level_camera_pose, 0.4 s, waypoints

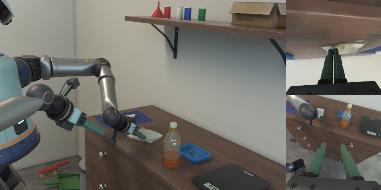R -130 374 914, 51 61 61, 77 0 -64, 39. L 15 555 1290, 53 60 60, -75 -1 66, 2. Camera 581, 1 28 96, 100 -3 0
R468593478551561561577500436039 L504639572553560560425499566002

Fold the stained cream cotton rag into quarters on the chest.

R468593478551560561577499436039 L505635573553560560425499566000
